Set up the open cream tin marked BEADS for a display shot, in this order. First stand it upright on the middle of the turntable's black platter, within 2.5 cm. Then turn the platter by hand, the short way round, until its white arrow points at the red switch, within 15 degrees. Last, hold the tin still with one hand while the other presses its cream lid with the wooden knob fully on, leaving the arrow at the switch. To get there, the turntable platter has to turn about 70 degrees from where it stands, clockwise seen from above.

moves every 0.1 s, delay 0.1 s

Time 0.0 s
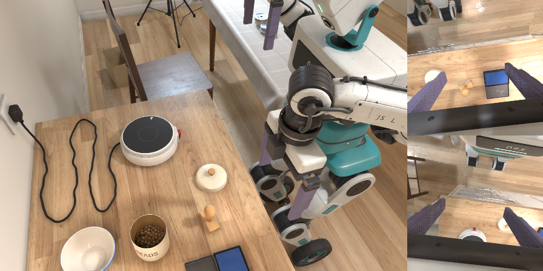C548 R535615445501600500528499404128e530584511 L536643340499600499528499404128e610588327

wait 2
L500499498500499501500
L500497494501498502500
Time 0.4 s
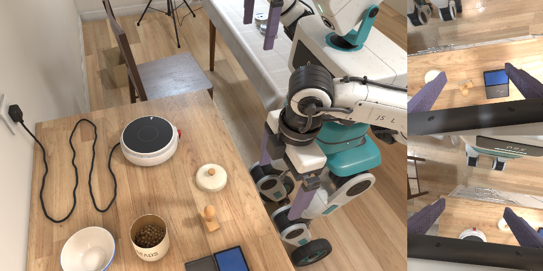C548 R535615445501600500528499404128e530584511 L536643340499600499528499404128e610588327

L501495490501497503500
L501494486501495505500
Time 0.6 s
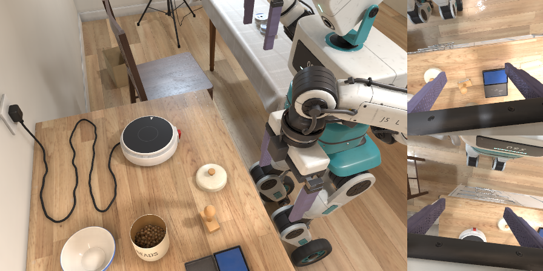C548 R535615445501600500528499404128e530584511 L536642338497600499530500405128e611588327

L502492483502494507500e517505495
L502491480503493508500e520506495
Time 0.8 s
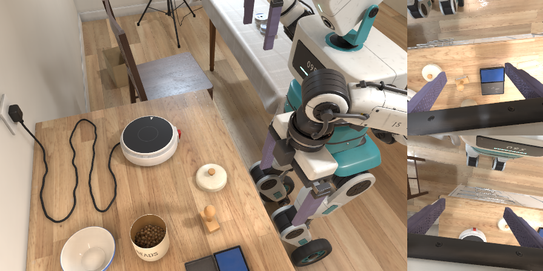C548 R535615445501600500528499404128e530584511 L536641335492600500534503406128e613590325

L503490477503492509500e521509493
L504491473504491510500e523513492
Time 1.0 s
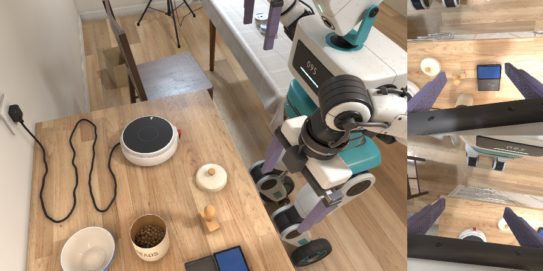C548 R535615445501600500528499404128e530584512 L537639330486599502538508408128e618591324

L504491471505491511500e524516491
L505491470505491511500e524519491
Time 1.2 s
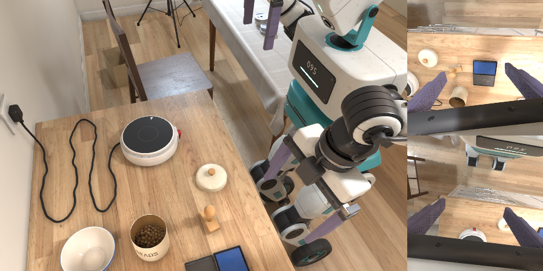C548 R535616445502600500528499404128e530584512 L538637324478597505544514411128e623594322

L505493469506490512500e524523490
L505496468507490513500e523527489
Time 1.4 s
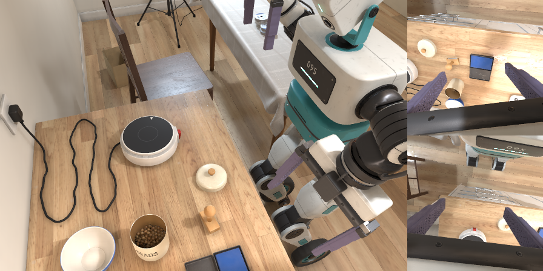C548 R535615445502600500528499404128e530584512 L539635317469595507548522415128e628598320

L504498468508490513500e522530490
L502501469509491513500e517533490
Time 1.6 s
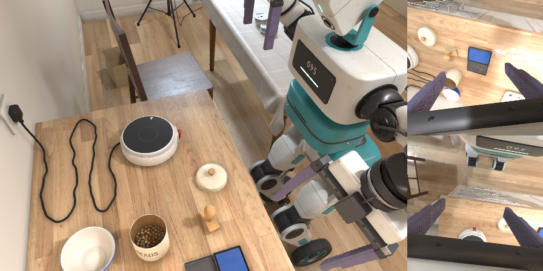C548 R535615445501600500528499404128e530584512 L540634310459590510552532421128e633604318

L498504472510492514500e512537489
L494506475510493514500e507539489
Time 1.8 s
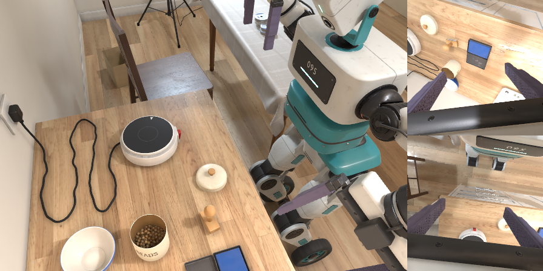C548 R535615445501600500528499404128e530584512 L540634304449585514553544427128e637611315

L489508479510494513500e502540490
L483510484510495513500e495540490
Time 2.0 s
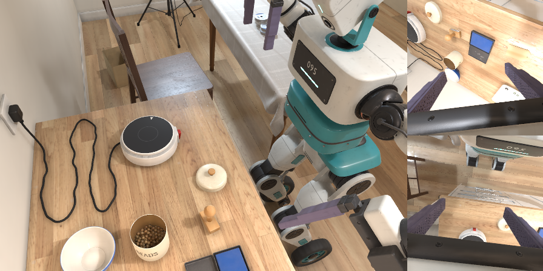C548 R535615445501600500528499404128e530584512 L539636298439577517551555434128e639620313

L476510490511497513500e488539490
L469509496510499512500e480538492
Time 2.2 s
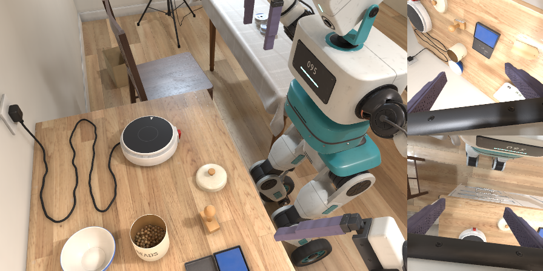C548 R535615445501600500528499404128e530584512 L535638295431569522547565440128e638629311

L463506503509501511500e474536493
L456501510509503511500e467532495
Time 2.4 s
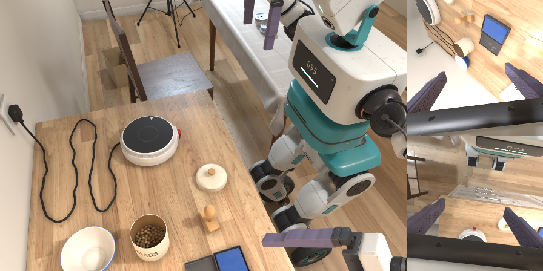C548 R535615445501600500528499404128e530584512 L527640295425561527541573446128e634638309

L451497518507504511500e461524496
L447494525505505509500e459518499
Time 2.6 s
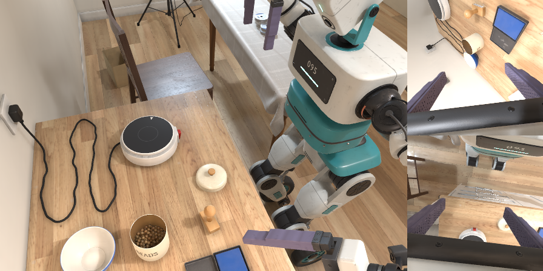C548 R535616445501600500528499404128e530583512 L517640298422553533533580450128e626645308

L445492531504507507500e455511502
L445494537501508505500e451505504
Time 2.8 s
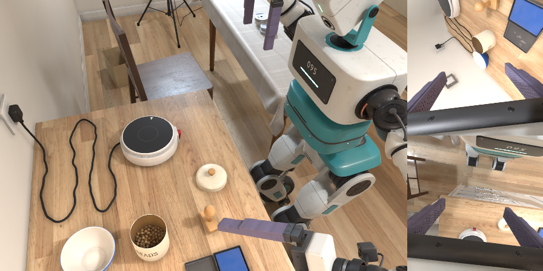C548 R535615445501600500528499404128e530584511 L509639302420548537527583451128e617649307

L445500541498508502500e451500507
L447508543495508498500e450493510
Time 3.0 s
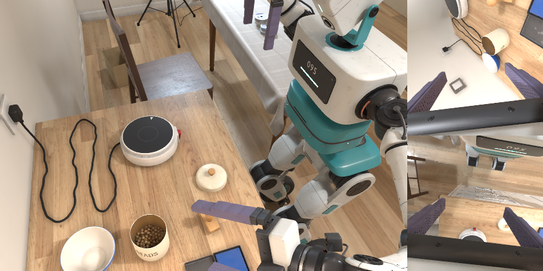C548 R535615445501600500528499404128e530584511 L497638310421545543521584451128e605650308

L453517542491508494500e453486512
L460523537487508492500e459482514
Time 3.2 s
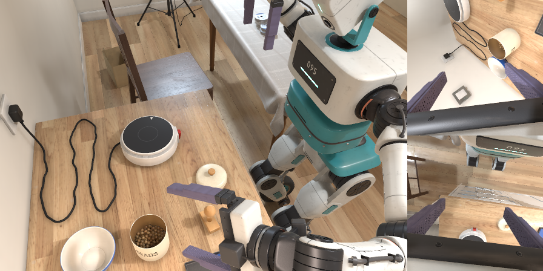C548 R535615445501600500528499404128e530584511 L482640322426549547519581445128e594649311

L468526529485507491500e463480515
L475525523484506490500e467479516
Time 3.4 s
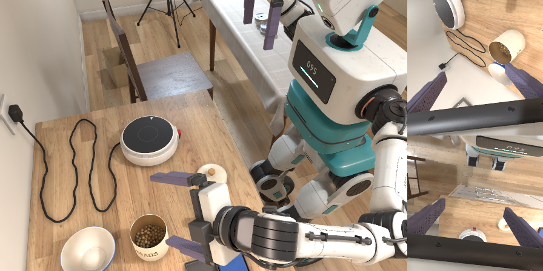C548 R535615445501600500528499404128e530584511 L474645330433558545520573435128e584645314

Re500499501 L480522517482504491500e471478517
L483517511481503491500e475477518
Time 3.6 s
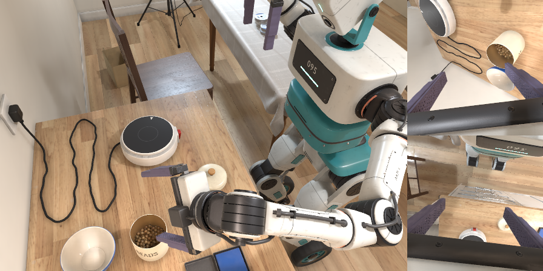C548 R535615445501600500528499404128e529583512 L469651335440569540522563426128e577640318

L486512506481503492500e477475519
L489506501482502493500e480476519
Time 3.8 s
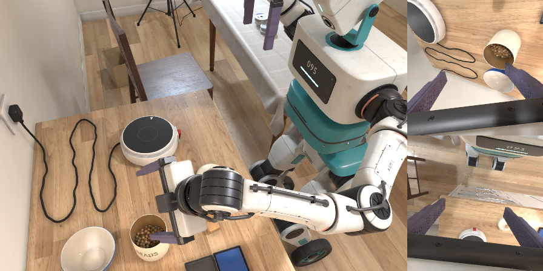C548 R535616445501600500528499404128e530583512 L465654337445578531524550417128e571635322

L492502497482501494500e483478518
L494497494483500495500e487478517
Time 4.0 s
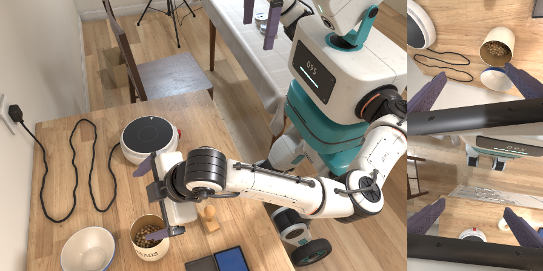C548 R535615445501600500528499404128e530584511 L463655337450584521525537410128e566629326

L495494492484500496500e490479516
L496492491485499497500e492482514
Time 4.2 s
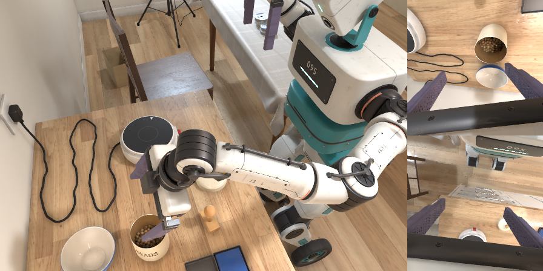C548 R535615445501600500528499404128e530584512 L462654336453588510526524407128e563625330

L497491491487499498500e494483512
L498490491489499498500
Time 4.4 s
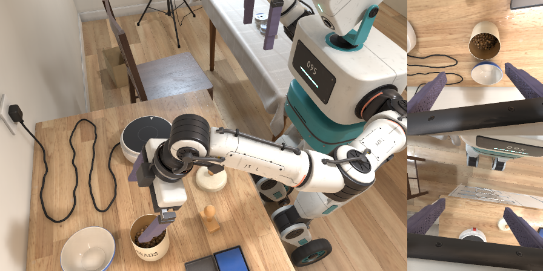C548 R535615445501600500528499404128e530583512 L461652334455589500527514405128e561621333

L499490492490499498500
L500492494492499499500
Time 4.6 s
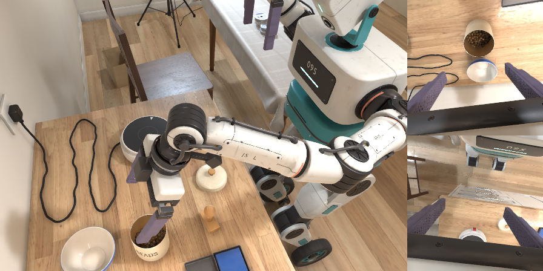C548 R535615445501600500528499404128e530584512 L460651333456589494527507404128e560617336

L500494496495499500500
L500496498
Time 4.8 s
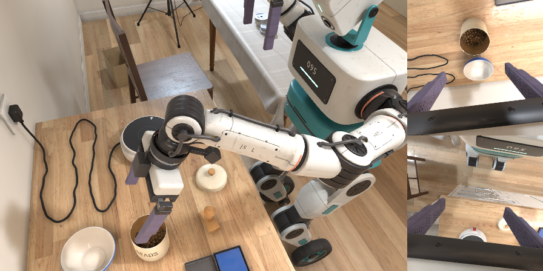C548 R535615445501600500528499404128e530584512 L460649331457589487528500404128e559616337

L500499499499500500500
hold
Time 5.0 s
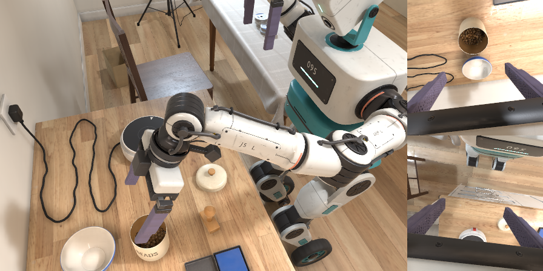C548 R535615445501600500528499404128e530584512 L460648331457589486528499404128e559615338

hold
L500514499500500500494
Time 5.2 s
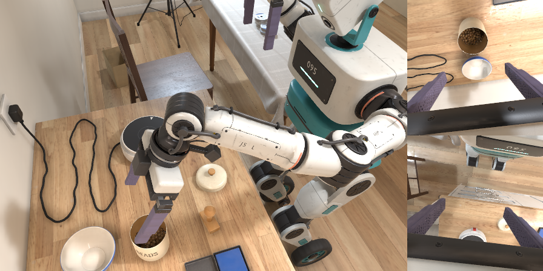C548 R535615445501600500528499404128e530584512 L460648331457589486528499404128e559615338

L499528499500500501485
L499539498500500502500e509517482
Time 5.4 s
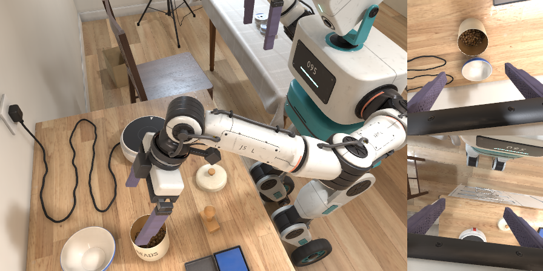C548 R535615446501600500528499404128e530584512 L460652331456589486528499404128e560616337

L499542499499500502484e511518483
L499543500499500502500e508520486
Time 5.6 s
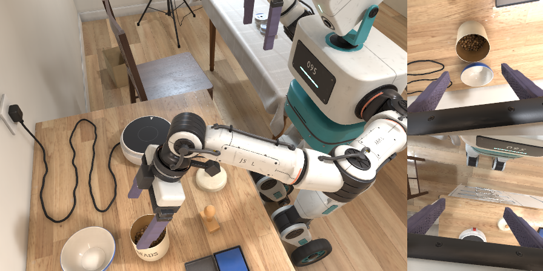C548 R535615445501600500528499404128e530584512 L460661330455588485528499404111e562620333

L498542501500500503500e508520487
L500542500500500503500
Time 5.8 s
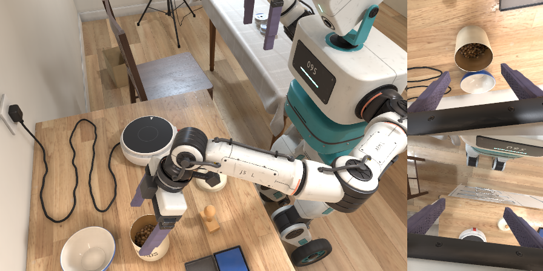C548 R535615445501600500528499404128e530584512 L460670330453587485529498404111e563624330

L501541499
L501535500500500501500
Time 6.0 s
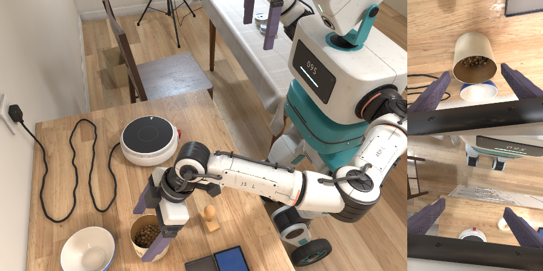C548 R535615445501600500528499404128e530583512 L460679330452586484529499404111e565629327

L500527500
L500514500
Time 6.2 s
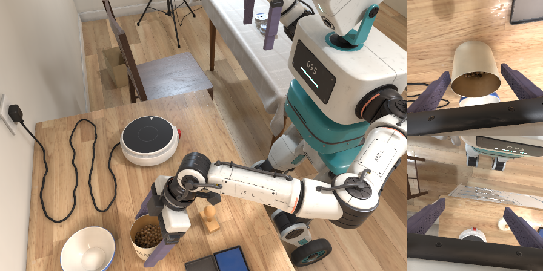C548 R535615445501600500528499404128e530583512 L460687330451586484529499404111e566633326

hold
L500500500
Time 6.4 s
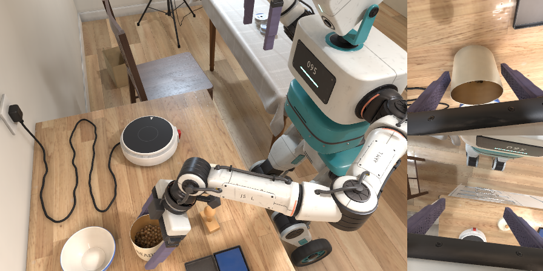C548 R535615445501600500528499404128e530583512 L460689330451586485529499404111e566634326

L500500500500500500462
hold
hold
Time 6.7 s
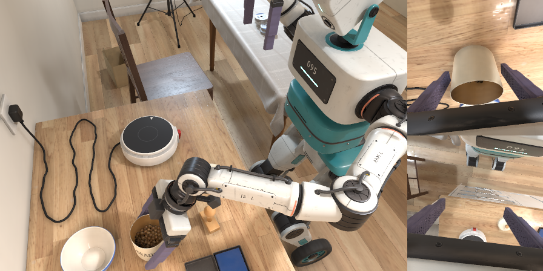C548 R535615445501600500528499404128e530583512 L460689330451586485529499404111e566635326

hold
hold
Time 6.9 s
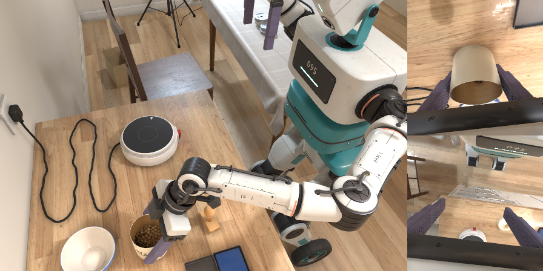C548 R535615445501600500528499404128e530583512 L460689330451586485529499404084e566635326

hold
hold
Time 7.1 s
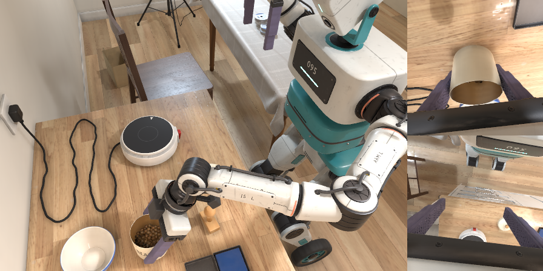C548 R535615445501600500528499404128e530583512 L460689330451586485529499404084e566635326

hold
L500488506
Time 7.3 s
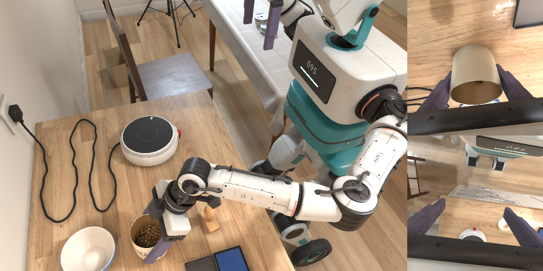C548 R535615445501600500528499404128e530583512 L460689330451586485529499404084e566635326

L499476515
L496471528e492483510
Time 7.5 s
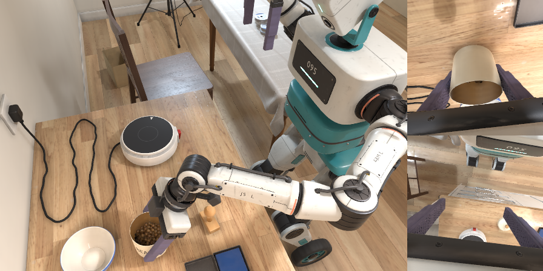C548 R534615445501600500528499404128e530583512 L460686332451586485529499404084e566634326

L495474539
L495478545
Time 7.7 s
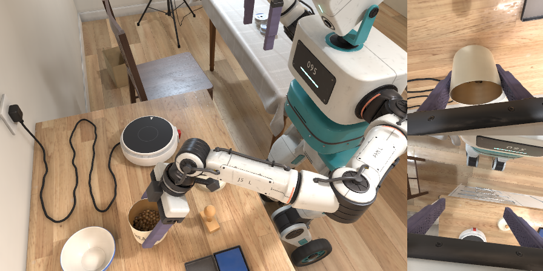C548 R535616445501600500528499404128e530584512 L459680339451586484529499404084e564630328

L496482547
L496486548
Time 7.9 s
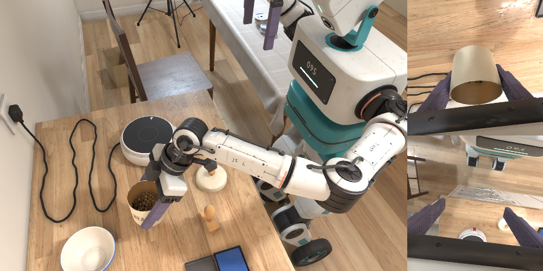C548 R535615445501600500528499404128e530584511 L458676346451586484529499404084e561628331

L495488549500501500500e485488522
L494489550
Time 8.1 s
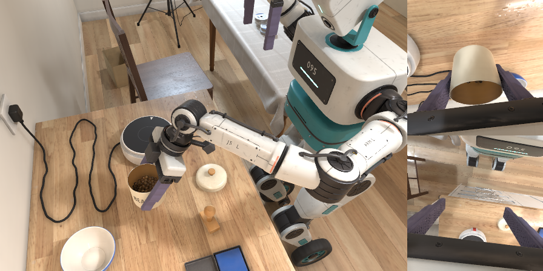C548 R535615445501600500528499404128e530584511 L457673360451586484529499404084e558626336

L493490551
L493493550
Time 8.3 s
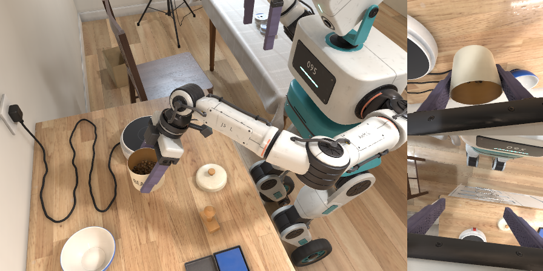C548 R535615445501600500528499404128e530583511 L456671371451586484528499404084e554623341

L493495549
L493496549500500501500
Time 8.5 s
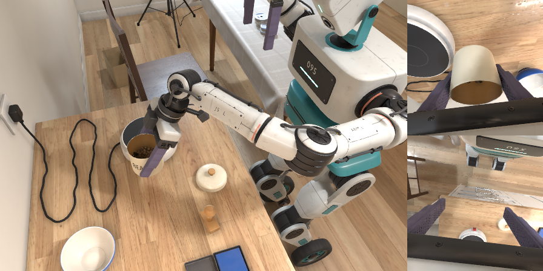C548 R535615445501600500528499404128e530584511 L454669381452586484528499404084e550622349

L494498549e487496535
L495501549e488497537
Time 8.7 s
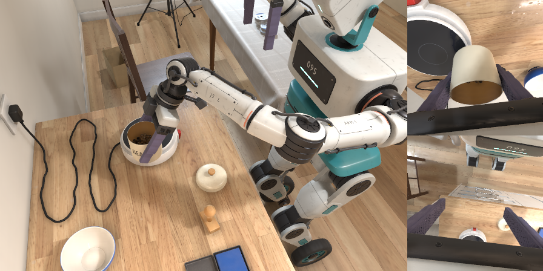C548 R535615445501600500528499404128e530584511 L453669392451586484529499404084e546622356

L496502547e490499537
L497505537e492503530
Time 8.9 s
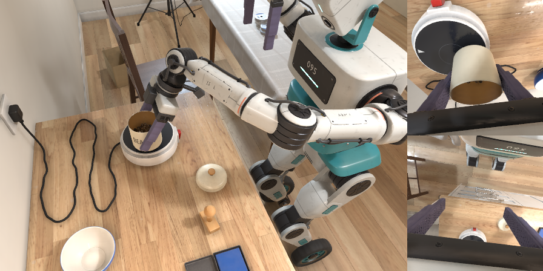C548 R535615445501600500528499404128e530583511 L452669403451586484528499404084e544621365

L497507524e495503520
L498505512
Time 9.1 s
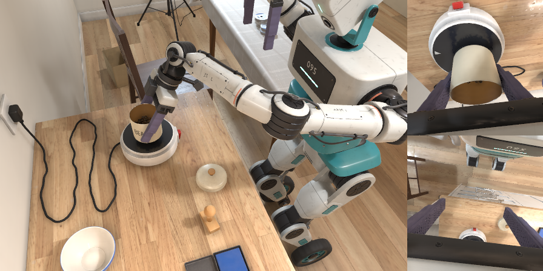C548 R535615446501600500528499404128e530584511 L451671410451586484529498404084e542622372

hold
L500500500
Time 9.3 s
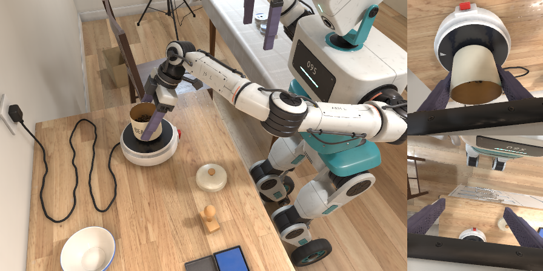C548 R535615445501600500528499404128e530583512 L451672412451586484528499404084e541622374

hold
hold
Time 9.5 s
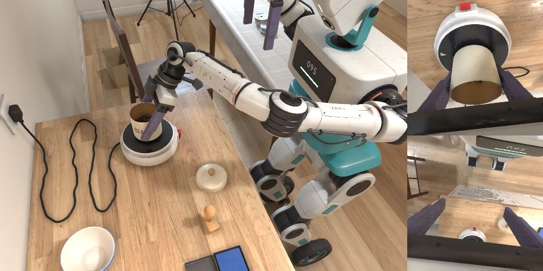C548 R535615445501600500528499404128e530583512 L451672412451586484528499404084e541622374

L500503498
L500506497
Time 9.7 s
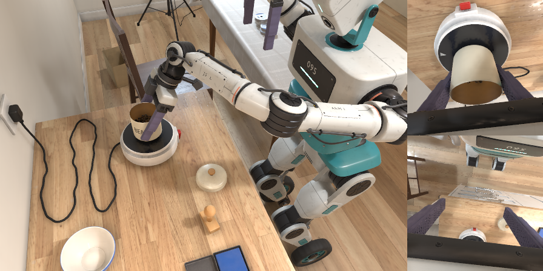C548 R535615445501600500528499404128e530583512 L451672412451586484528499404084e541622374

L500506498
L500504500500500500527
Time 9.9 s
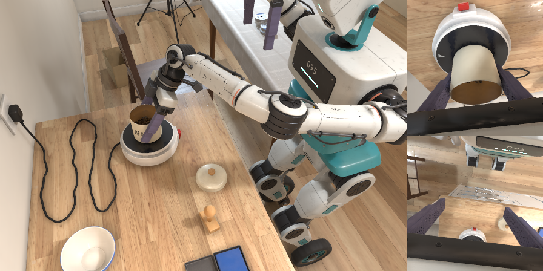C548 R535615445501600500528499404128e530583512 L451674411451586484528499404084e541623374

hold
hold
